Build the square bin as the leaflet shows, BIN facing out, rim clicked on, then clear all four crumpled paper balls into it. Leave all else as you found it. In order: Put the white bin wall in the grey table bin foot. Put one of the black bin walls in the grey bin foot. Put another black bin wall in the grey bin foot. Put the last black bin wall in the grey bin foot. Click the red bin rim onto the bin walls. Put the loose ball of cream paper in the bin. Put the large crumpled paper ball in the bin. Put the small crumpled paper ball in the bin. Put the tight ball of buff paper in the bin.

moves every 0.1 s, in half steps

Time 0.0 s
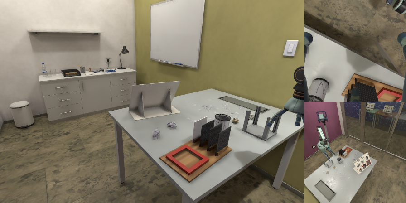C522 R660600421500600500417500444142t500418647i571541647m429541647e673501343

hold
R488496492499492502500
R470488480496478502500
R457482471494470501500
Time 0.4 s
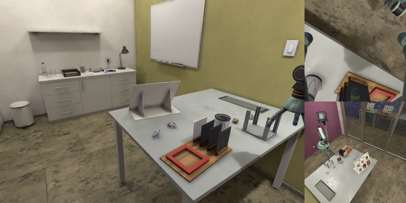C522 R656599418499600498423498436142t500418647i571541647m429541647e673500342

R454480467493466503500
R454482467493466503500
R455482470493468503500
R456482473493468503500
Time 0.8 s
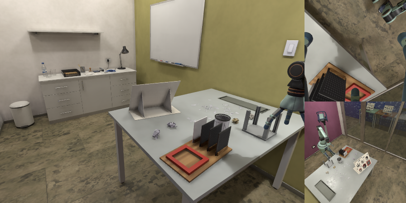C522 R646594411498600493442494419142t500418647i571541647m429541647e672500339

R456482473493468503500
R457482471492468504500
R457480471494468506500
R456480473495468504500
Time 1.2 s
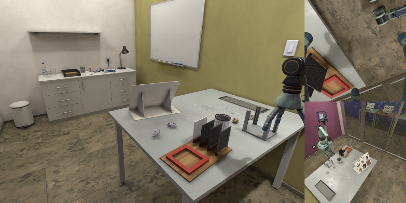C522 R636590404498599489464489407142t500418647i571541647m429541647e671499337

R455482470493468503500
R455484470493468503500
R455484470493468503500
R457482471493468503500
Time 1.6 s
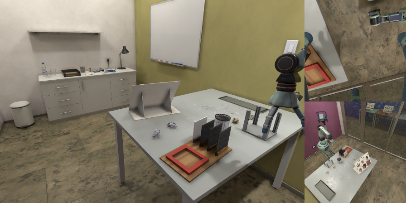C522 R626586397500599484489484402142t500418647i571541647m429541647e670499337

R457480471492468504500
R458480470492468504500
R456480468493468503500
R468486476496476502500
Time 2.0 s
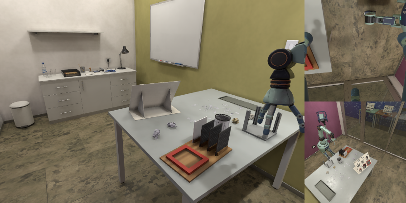C522 R617582390503598480513480403142t500418647i571541647m429541647e668500337

R485496490
hold
hold
hold
hold
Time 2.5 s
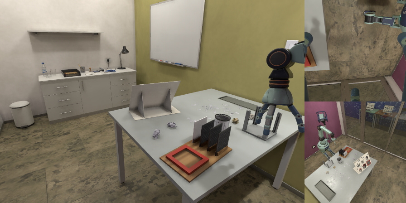C522 R616582390503598480515479403142t500418647i571541647m429541647e667500337

B500502500
B501504500
B501506500
B502508500
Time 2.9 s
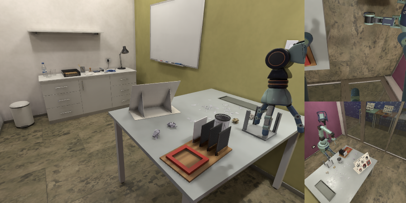C522 R614582389503598479515479403142t500418647i571541647m429541647e666500336

B502510500
B502512500
B502514500
B503516500
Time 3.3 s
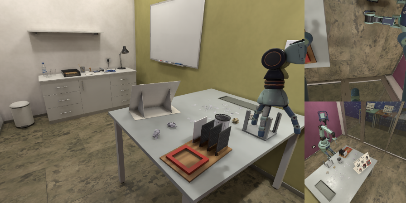C522 R609582387502598479515479403142t500418647i571541647m429541647e661500334

B503518500
B504519500
B504521500
B504523500
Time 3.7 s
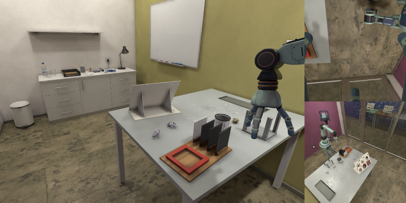C522 R601582384502598479515479403142t500418647i571541647m429541647e653500331

B504524500
B505526499
B505527499
B505528500
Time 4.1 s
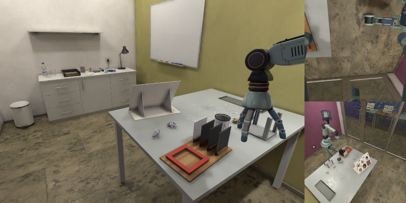C522 R590582379503598479515479403142t500418647i571541647m429541647e643500327

B505530500
B506532500
B506533500
B506533500
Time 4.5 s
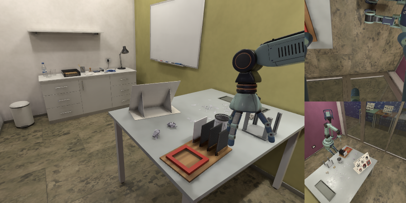C522 R577582373503598479515479403142t500418647i571541647m429541647e630500321

B507535500
B507535500
B507537500
B506537500
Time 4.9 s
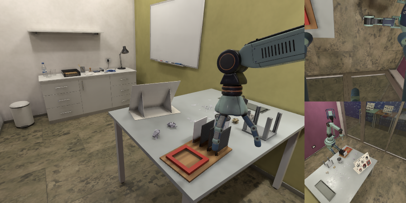C522 R562582367502598479515479403142t500418647i571541647m429541647e615500315

B507538499
B507539499
B507539500
B507540500
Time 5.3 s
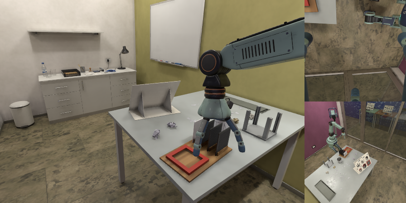C522 R546582360502598479515479403142t500418647i571541647m429541647e599500308

B507539500
B507539500
B508540500
B508541500
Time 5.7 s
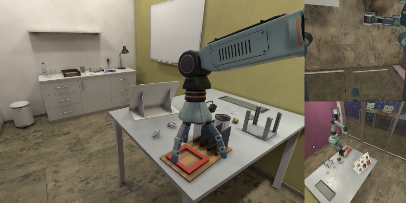C522 R529582353502598479515479403142t500418647i571541647m429541647e582500301

B507540500
B507539499
B507539499
B507539500
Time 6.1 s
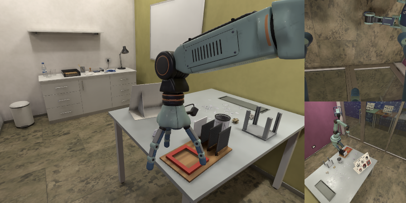C522 R512582347502598479514479403142t500418647i571541647m429541647e566500294

B507538500
B507538500
B507537500
B507537500
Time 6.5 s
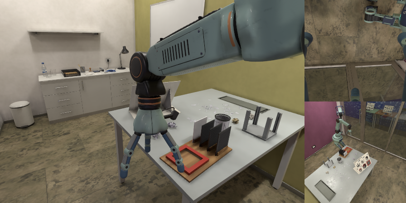C522 R497582340502598479514479403142t500418647i571541647m429541647e550500288

B506535500
B506534500
B506534500
B506533499
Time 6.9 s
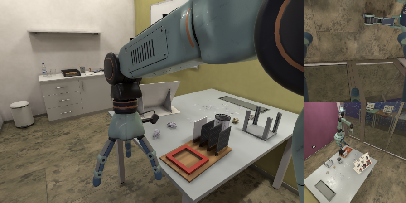C522 R482582334502598479514479403142t500418647i571541647m429541647e535500282

B506531499
B506529500
B505528500
B505527500
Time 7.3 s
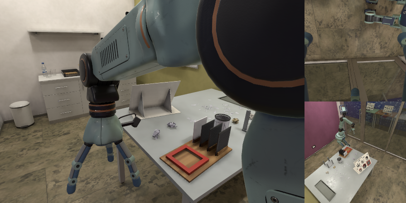C522 R471582329502598479514479403142t500418647i571541647m429541647e523500277

B505526500
B504524500
B504522500
B504520500
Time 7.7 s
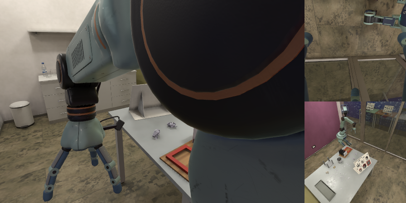C522 R461582325502598480514479403142t500418647i571541647m429541647e513500272

B503518500
B503517500
B503515500
B502514500
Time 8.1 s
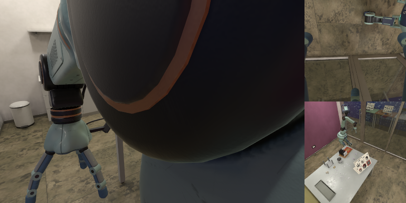C522 R454582322502598479514479403142t500418647i571541647m429541647e506500269

B502512500
B502509500
B501507500
B501506500
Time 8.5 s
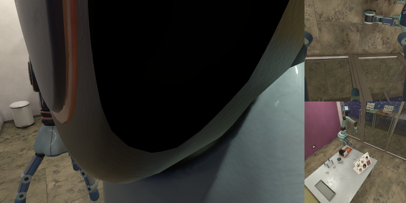C522 R450582321502598479514479403142t500418647i571541647m429541647e502500268

hold
B500502500
B501500500
B505500500
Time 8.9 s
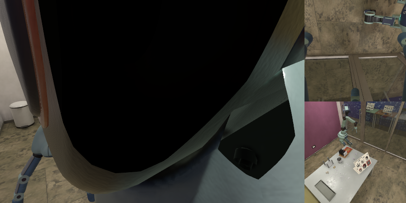C522 R450581320502598480514479403142t500418647i571541647m429541647e501500267

B509500500
R498500503498500499500 B512500500
R499500502 B516500500
B520500500
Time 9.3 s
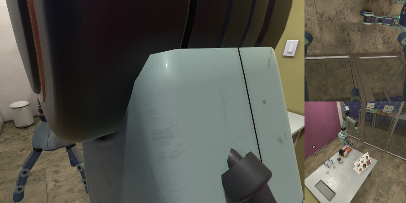C522 R446581326503598479514479403142t500418647i571541647m429541647e498500272

B523500500
B526500500
B530500500
B533500500
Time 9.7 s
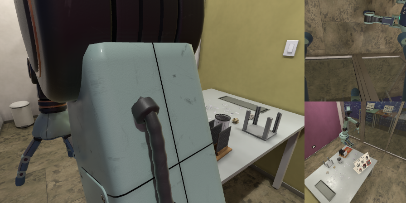C522 R440581336503598479514479403142t500418647i571541647m429541647e491500282

B536500501
B539500501
B543500500
B546500500
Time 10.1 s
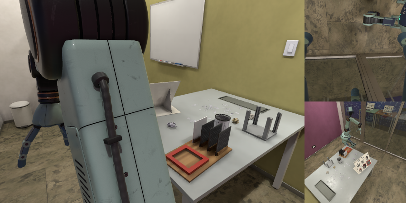C522 R430581351503598479514479403142t500418647i571541647m429541647e482500296

B549500501
B551500501
B555500500
B557500500
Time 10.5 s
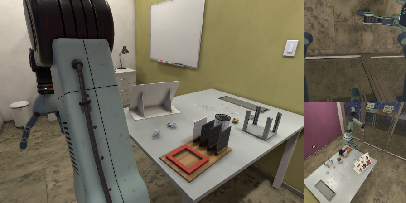C522 R417581371503598479514479403142t500418647i571541647m429541647e469500315

B559500501
B561500501
B562500500
B565500500
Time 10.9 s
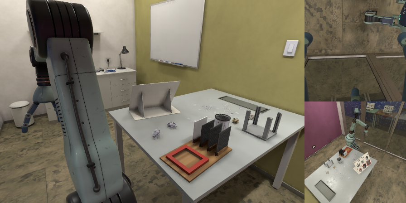C522 R402581394503598479515479403142t500418647i571541647m429541647e455500338

B567500501
B569501501
B570500501
B572500501
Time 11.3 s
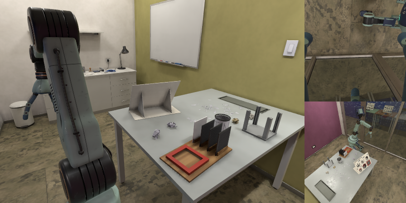C522 R385581419503598479515479403142t500418647i571541647m429541647e438500363

B573500501
B573500500
B574500500
B574500501
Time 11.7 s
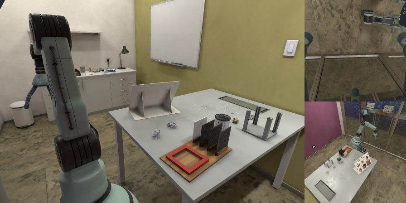C522 R366582446503598479515479403142t500418647i571541647m429541647e420500391

B574500501
B575500501
B576500501
B574500501
